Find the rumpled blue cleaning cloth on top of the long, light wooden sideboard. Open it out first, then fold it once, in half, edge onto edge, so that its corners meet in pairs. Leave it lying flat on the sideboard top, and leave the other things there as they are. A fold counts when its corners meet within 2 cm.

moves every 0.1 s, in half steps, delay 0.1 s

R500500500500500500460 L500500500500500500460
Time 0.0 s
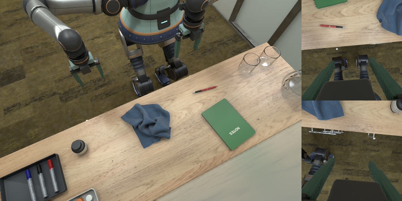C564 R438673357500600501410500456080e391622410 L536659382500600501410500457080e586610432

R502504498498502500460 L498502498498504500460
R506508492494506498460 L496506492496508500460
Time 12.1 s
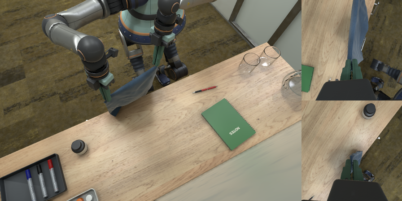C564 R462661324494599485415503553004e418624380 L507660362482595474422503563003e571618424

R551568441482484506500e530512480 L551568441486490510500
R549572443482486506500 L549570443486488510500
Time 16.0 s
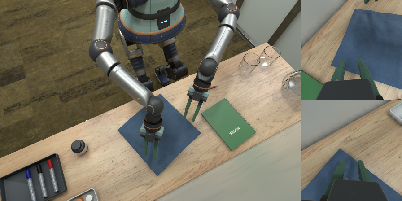C564 R494700286490583445404506527028e448638369 L537700327476580446412505547029e583644423

R451492551520526488500 L443496565524520482500
R451498549520526488500e456484507 L443498563522522482500
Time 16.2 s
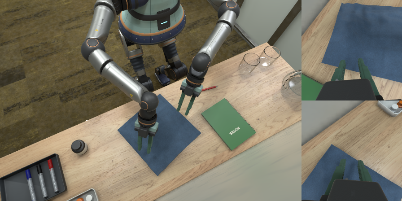C564 R489699292488587452407508537028e442637370 L530699334478586455416507554029e580642422

R451500549520526488500 L443502561522522482500
R451502551520526488500 L443508563522520482500
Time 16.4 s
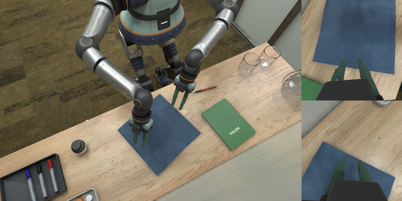C564 R483698297488591459412509547028e437636371 L524698341481591464421508561029e576639421

R451504551520526488500 L445512563520518484500
R451506551520526488500 L445520563518516486500
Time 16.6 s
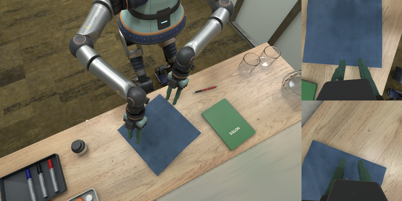C564 R478699303489594467417509555028e432636372 L518700348484595472427508567029e571639420

R449512551520526490500 L447528557516514488500
R449524551518524490500 L461528541512510490500
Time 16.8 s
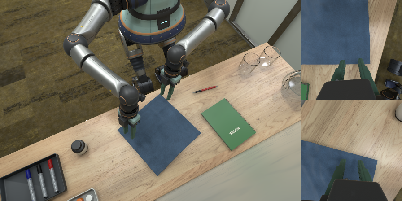C564 R473699308490596475424509564028e427637374 L512702355488597479431507572029e567640419

R451532551516520492500 L476520528508506494500
R461530539512514494500 L488510514
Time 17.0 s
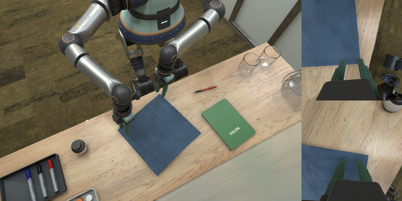C564 R467702314491598482430507571028e421638376 L508705359490598484434506575029e564641419

R476522526508510496500
R490512512
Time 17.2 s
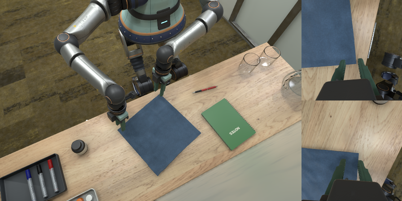C564 R463705318493599486433505574028e418639378 L507705360491598485434505575029e564641419

hold
R500500500500500500500
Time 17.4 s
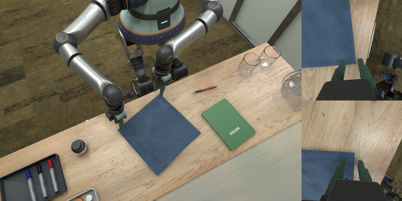C564 R462706319493599487434505575028e418640378 L507705360490598485434505575029e564641419

hold
R500502500 L500502500
R500516498 L500518500e498500500
R500534498 L502534502
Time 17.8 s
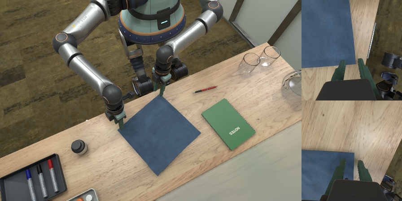C564 R463707319493599487434505575028e418640378 L507706360490598484434505575029e564641419

R500548498 L500546502
R502550498e504512496 L500550500
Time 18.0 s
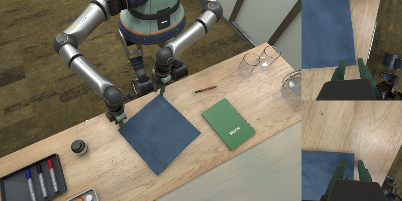C564 R463711318493599487434505575028e418642378 L507710360490598484434505575029e564643419

R502538498e506506496 L500538500
R500522500 L500522500
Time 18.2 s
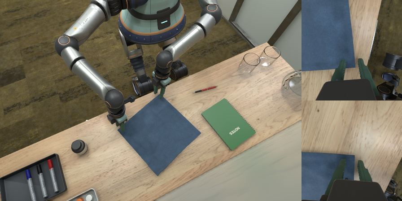C564 R463717318493599487434505575028e419642377 L507716360490598485434505575029e563646419

R500510500 L500510500
hold
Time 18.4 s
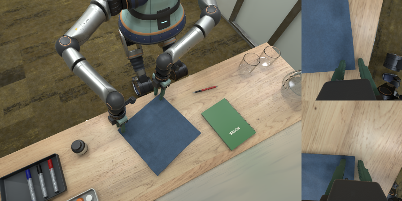C564 R463717318493599487434505575028e419642377 L507717360490598484434506575029e563646419

hold
R500508500500500500472 L500506500502500500471
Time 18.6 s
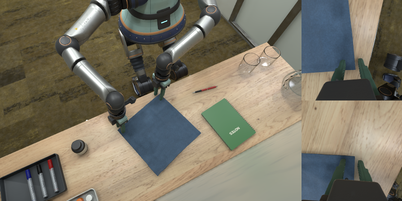C564 R463717318493599487434505575028e419642377 L507717360491598484434506575029e563646419

hold
hold
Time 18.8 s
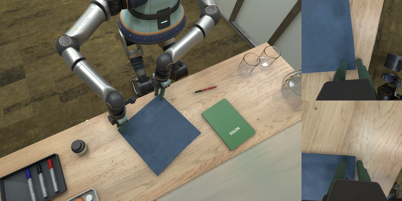C564 R463717318493599486434506575015e419643377 L507717360491598484434506575014e563646419

hold
hold
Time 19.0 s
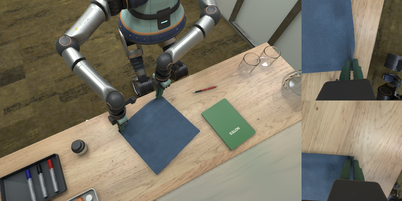C564 R463717318494599486434507575004e419643377 L507717360491598484434506575004e563646419

hold
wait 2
R498500502502498502500 L500498500500500502500
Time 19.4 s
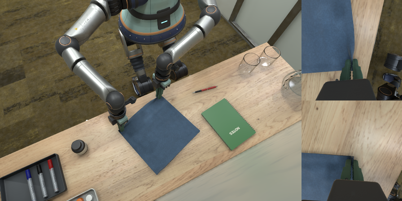C564 R463717318494599486435507575004e419643377 L507717360491598484434506575004e563646419

R502488498500496504500 L504486496
R510466488494494506500 L512466488496496504500
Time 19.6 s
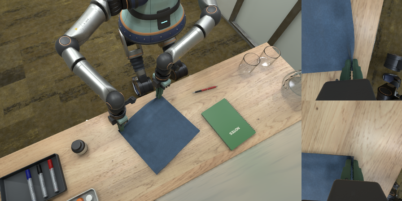C564 R463717318493599486434506574004e419642377 L508716359490598484434506575004e564646419

R518444480490490508500 L518446482492492506500
R526436474486486510500 L524438474488488510500
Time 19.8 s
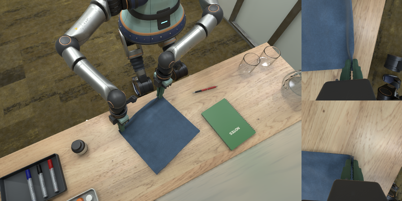C564 R465711316491598482431507572004e421640376 L510710357488597481432506573004e567643419

R530434468482484512500 L529434466486486512500
R535436465478480514500 L535436463484486514500e542470507
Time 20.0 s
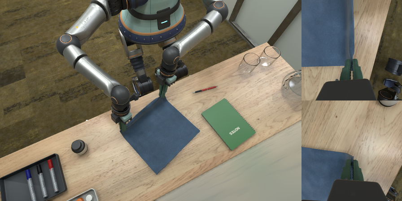C564 R469703312488596475426508567004e423638375 L513703354485596475428507569004e572640420

R537438461476478516500 L537438461482484516500
R539450459476476516500e534474489 L539448459482482516500
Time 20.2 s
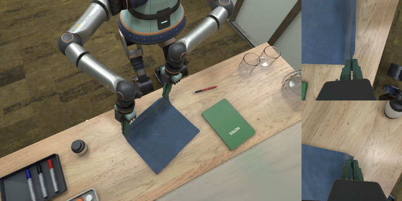C564 R473697308485593466421509560004e426635374 L517696349482593467424507564004e577637421

R541462457476476516500 L539462457482482516500
R539476457474476516500 L539476457480482516500
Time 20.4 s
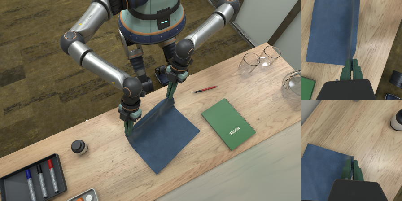C564 R477692303483588456415510552004e430633373 L521692345479589460419507558004e581636422

R539488459474476516500 L539488459480482516500
R541504457476478516500 L543504455482482514500
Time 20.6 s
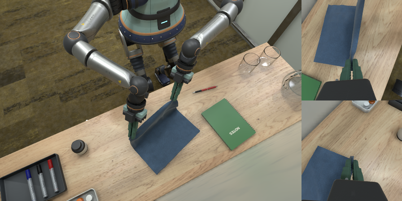C564 R481691299483583446410509543004e433633372 L525690340477585452415506552004e585638424

R543520451476478516500 L545522451482484514500e526522510
R547542447478478516500e550524487 L549540447482484514500
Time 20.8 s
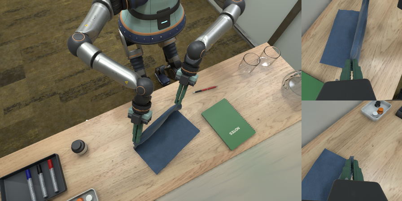C564 R486693294483577438407507535004e438635371 L530692335476580445412505547004e588640425

R549554447478480514500e558528487 L551554447484484514500
R549558447478482512500 L551560447484484514500
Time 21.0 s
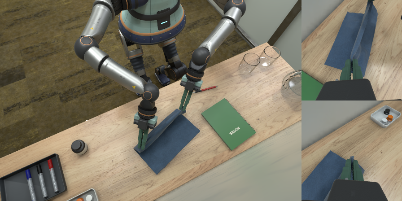C564 R492698288484571431404504527004e444638369 L535698329475575439409503541004e589644425

R543560451480482512500 L549560449484486512500
R531544462486486510500 L537544463488488508500
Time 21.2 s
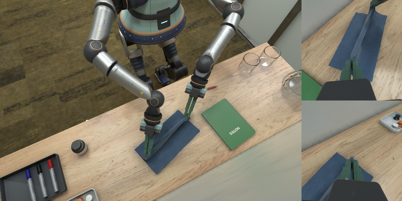C564 R497705283486565425402502521004e451642368 L540704324475570434407501537004e589650426

R518528474490492506500 L524530476494492504500
R506512486494496502500 L514514488496496502500
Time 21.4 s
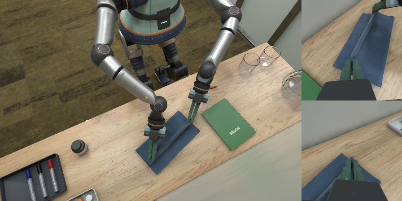C564 R499708280487562422401500517004e455645368 L543708321475568431406500534004e588653426

hold
hold
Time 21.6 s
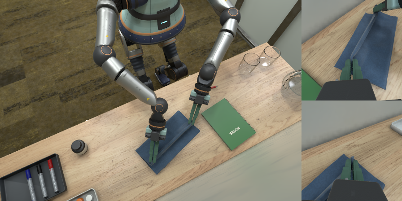C564 R500708280488561422401500516004e455646368 L543708320475567430406500533004e588654426

hold
R498504496 L504504500
R502508492 L506508496
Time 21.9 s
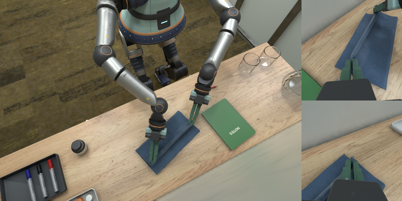C564 R500708280488561421401500516004e456646368 L543708320475567430406500533004e588654426

R508514488 L508514494
R510516484 L510516492
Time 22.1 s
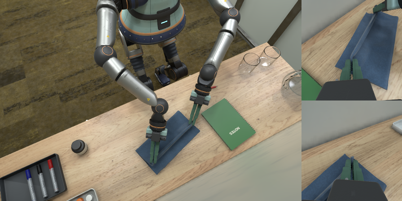C564 R501710279488561422401500516004e458648369 L544709320475567430406500533004e588655426

R512516482 L510516492
R512516484 L510516492
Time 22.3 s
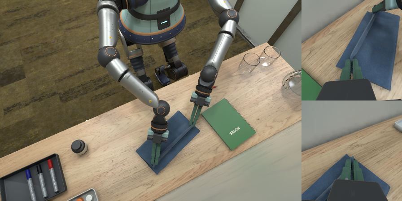C564 R503711277487561422401500516004e462650369 L545711319475567430406500533004e587656426

R510514486 L508516492
R508512490 L506510494
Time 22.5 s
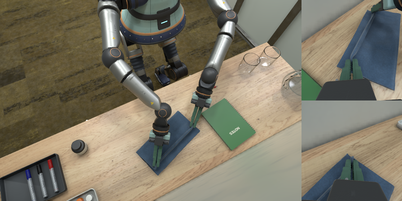C564 R504713275487561422401500516004e465652370 L546713318475567430406500533004e585658425

L504504498
hold
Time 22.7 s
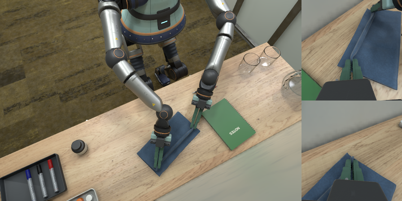C564 R505714275487561422401500516004e466652370 L546713317475567430406500533004e585658425

hold
R498502498500500500512 L502502500502500500512
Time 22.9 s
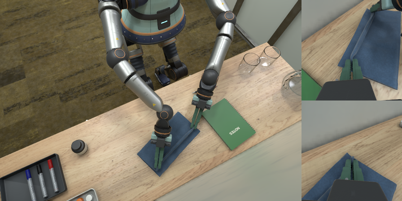C564 R505714275487561422401500516004e466652370 L546713317475567430406500533004e585658425

hold
hold
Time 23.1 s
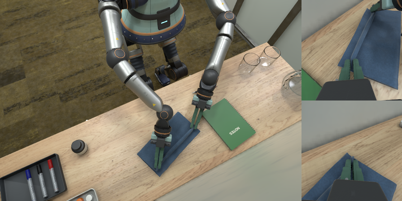C564 R505714274487561422401500516013e466653370 L547714317475567430406500533015e585658425

hold
hold
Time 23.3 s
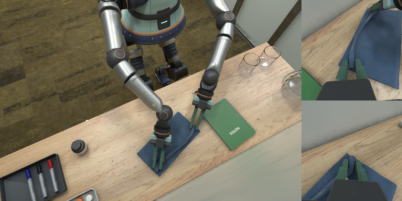C564 R505714274487561422401500516016e466653370 L547714317475568431406500533016e585658425

R502500500
hold
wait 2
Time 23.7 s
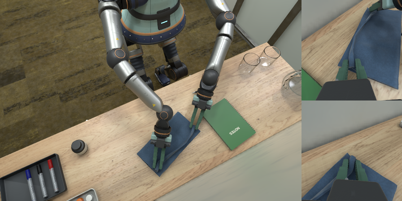C564 R505714274487561422401500516016e466653370 L547714317475568431406500533016e585658425

R502492504500500500514 L500492504500500500514
R502480508502500500500 L502480506
